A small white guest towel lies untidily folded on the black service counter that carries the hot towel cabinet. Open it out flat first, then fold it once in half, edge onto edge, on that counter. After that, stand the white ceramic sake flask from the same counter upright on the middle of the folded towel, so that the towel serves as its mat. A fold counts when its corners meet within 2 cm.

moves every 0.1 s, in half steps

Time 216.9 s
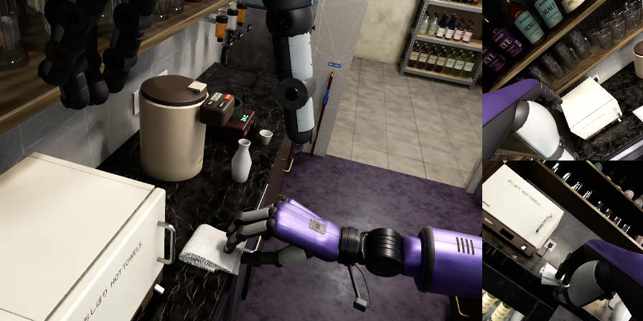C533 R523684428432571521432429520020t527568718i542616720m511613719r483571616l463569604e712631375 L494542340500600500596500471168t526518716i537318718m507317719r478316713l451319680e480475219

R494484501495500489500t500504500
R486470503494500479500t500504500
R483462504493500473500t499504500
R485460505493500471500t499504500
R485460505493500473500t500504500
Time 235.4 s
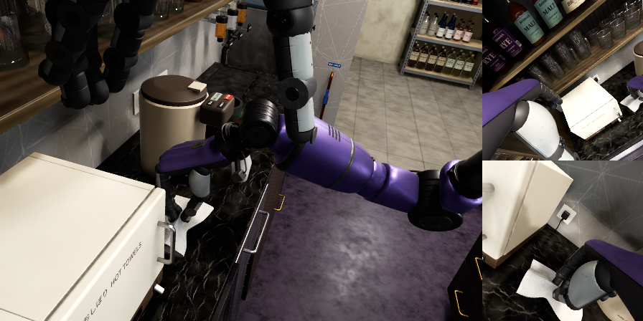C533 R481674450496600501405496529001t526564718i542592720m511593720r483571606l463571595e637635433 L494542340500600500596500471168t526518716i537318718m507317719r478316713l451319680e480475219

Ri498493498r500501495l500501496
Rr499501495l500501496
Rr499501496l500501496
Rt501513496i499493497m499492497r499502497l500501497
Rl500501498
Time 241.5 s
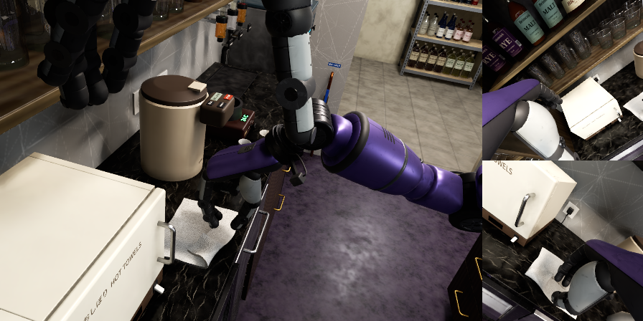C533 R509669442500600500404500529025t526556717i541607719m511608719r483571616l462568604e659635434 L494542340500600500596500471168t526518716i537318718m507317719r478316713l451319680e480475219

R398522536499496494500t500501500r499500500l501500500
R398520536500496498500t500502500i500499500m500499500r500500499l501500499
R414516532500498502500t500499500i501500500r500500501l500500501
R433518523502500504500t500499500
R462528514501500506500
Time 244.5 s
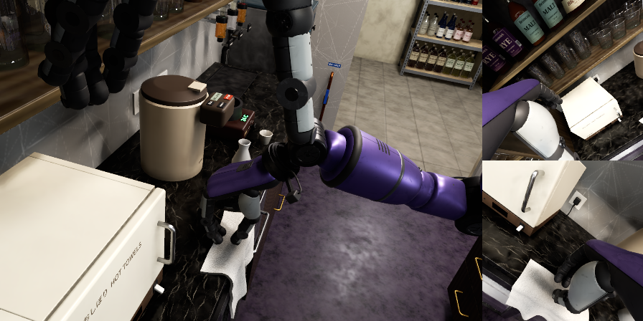C533 R514681440504600499405505529016t526562716i541603719m511605718r483571607l463570597e664635431 L494542340500600500596500471168t526518716i537318718m507317719r478316713l451319680e480475219

Rr500502497
Ri500501500r500501500l501500500
Rr499500502l501499502
Rt500499500r500500504l501499504
Rr500500504
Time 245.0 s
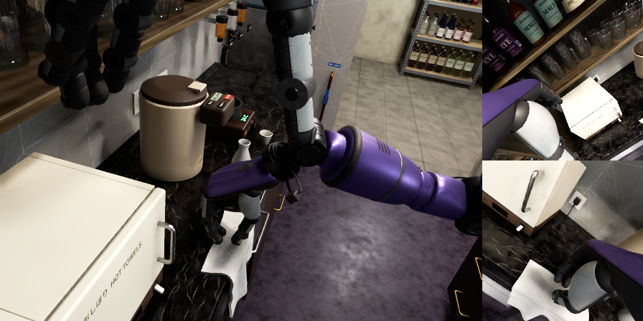C533 R514681440504600499405505529017t526560717i541603719m511605718r483571607l463570597e664635431 L494542340500600500596500471168t526518716i537318718m507317719r478316713l451319680e480475219

Rr500500504l500499503
Rl500499503
R494502501r500499502
R481502506r500499502
R463500512l501500501
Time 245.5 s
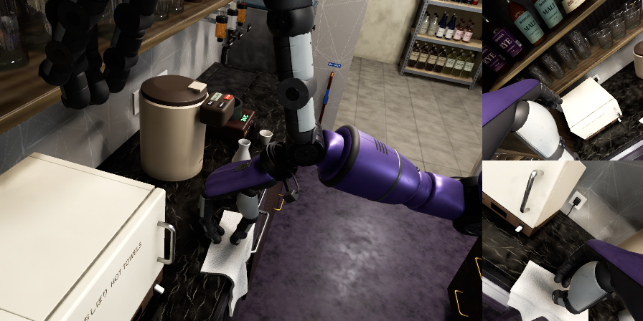C533 R512682441504600499405505529018t526559717i541602718m511604718r483571612l462569601e662636431 L494542340500600500596500471168t526518716i537318718m507317719r478316713l451319680e480475219

R448500517
R440500518t500499500r500500501l501500501
R440500518
R442500516
R442500516
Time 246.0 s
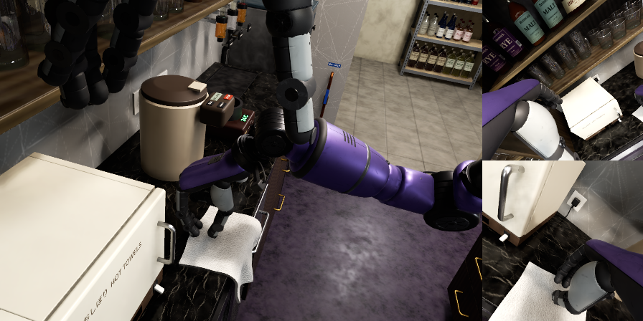C533 R497682445506600498405507529018t526558717i541601718m511604718r483570613l463569602e645635434 L494542340500600500596500471168t526518716i537318718m507317719r478316713l451319680e480475219

R440500518
R440500518
R442500518
R442500518
R442500518
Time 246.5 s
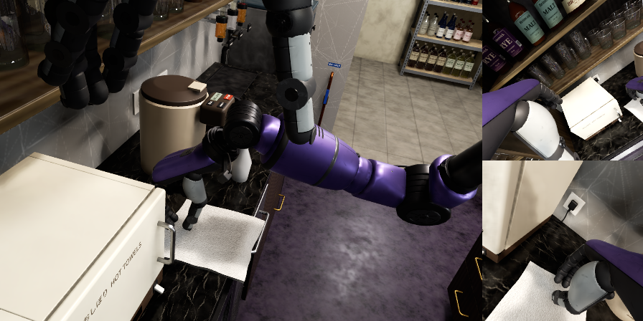C533 R480682451507600498405507529018t526558717i541602718m511604718r483570613l463569602e628633435 L494542340500600500596500471168t526518716i537318718m507317719r478316713l451319680e480475219

R442500516
R450500513t500499500i501505501m500503501r500500502l500500502
R465498511t500499501i501507502m500504502
R485482505i501507502
R506462499i501506501m500503501
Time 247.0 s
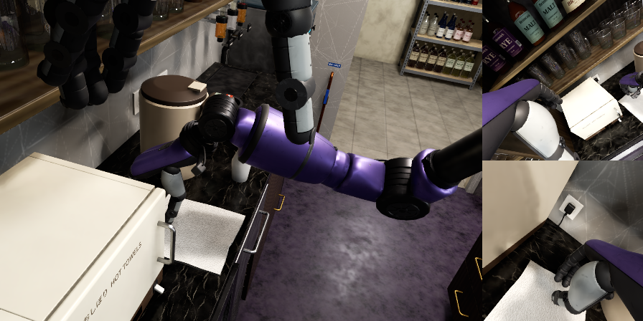C533 R468680454507600498405507529023t526557718i542607720m511607720r483570615l463569604e616630435 L494542340500600500596500471168t526518716i537318718m507317719r478316713l451319680e480475219

R533460491502500502500i500502501
R562474482500500498500i500499500m500500499
R581490474498500496500i499497500m500499500
R585496474496500496500i500498499m500499500
R587496475497500492500
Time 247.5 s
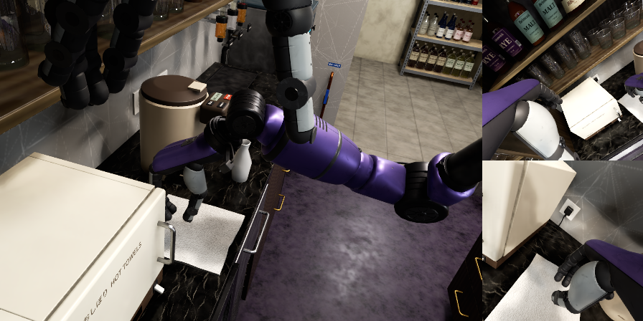C533 R483674449505600499405505530024t526557718i541607720m511608720r483570615l463569604e631633436 L494542340500600500596500471168t526518716i537318718m507317719r478316713l451319680e480475219

R587496475497500490500
R587496473497498490500
R587496473495498489500
R587496475495500489500
R587496475497500490500
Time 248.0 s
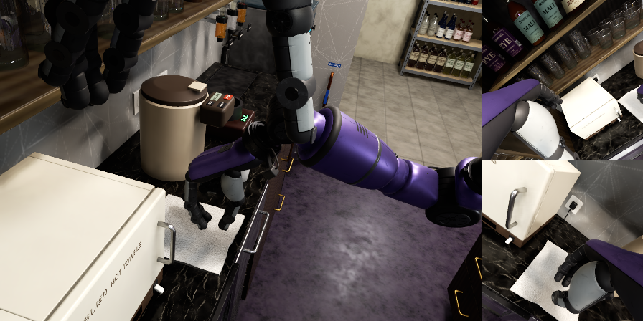C533 R507672442508600497405509530024t526557718i542607719m511607719r483570615l463569604e650634436 L494542340500600500596500471168t526518716i537318718m507317719r478316713l451319680e480475219

R562498482497498490500
R527502491
hold
hold
R515504487t500499500i500501500m500501500
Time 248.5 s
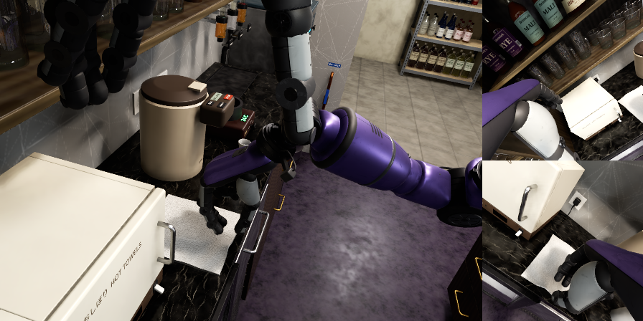C533 R514672440512599496405513529023t526557718i542607719m511607719r483570615l463569604e655634436 L493542340500600500596500471168t526518716i537318718m507317719r478316713l451319680e480475219

R533508471t500490500i500509500m500509500
R535512467t500486500i500514500m500514500
R527512475m500511500
R518518486
R509524493
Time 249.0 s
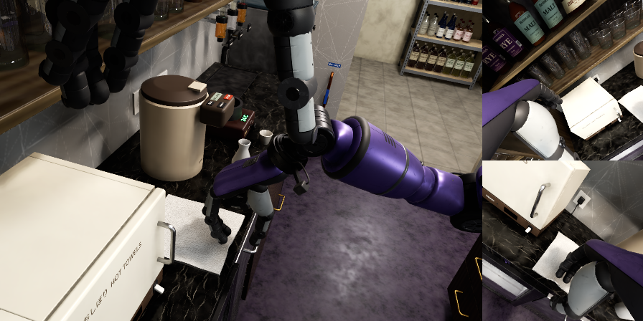C533 R521675434512599497405513529051t526544718i542621719m511621719r483570615l463569604e662635432 L494542340500600500596500471168t526518716i537318718m507317719r478316713l451319680e480475219

R504524496
R504516498e473508491
R502492504
R497470512
R485466529
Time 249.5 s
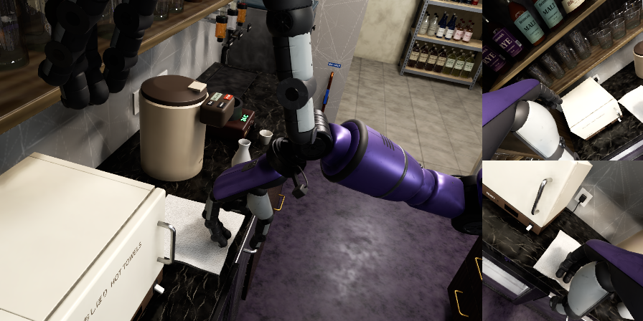C533 R521676434513599496405513529051t526543718i542621719m511621719r483570615l463569604e662635432 L494542340500600500596500471168t526518716i537318718m507317719r478316713l451319680e480475219

R480478540
R487490531
R497494512
hold
hold
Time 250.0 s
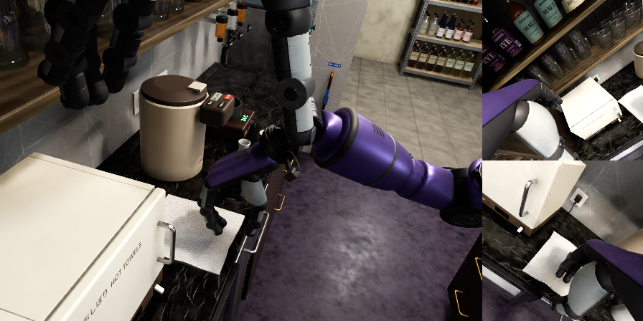C533 R518673440513599495405514529051t526543718i542621719m511621719r483570615l463569604e658634436 L494542340500600500596500471168t526518716i537318718m507317719r478316713l451319680e480475219

hold
hold
hold
R504500500
R504500500
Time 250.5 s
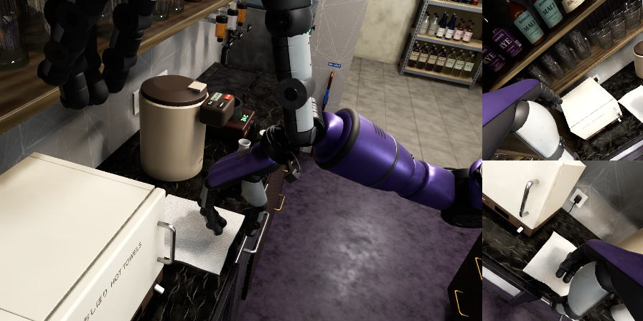C533 R518674440513599496405514529051t526543718i542621719m511621719r483570615l463569604e658634435 L494542340500600500596500471168t526518716i537318718m507317719r478316713l451319680e480475219

hold
hold
R502512500t500498500i500501500m500501500
R502526502
R504532502
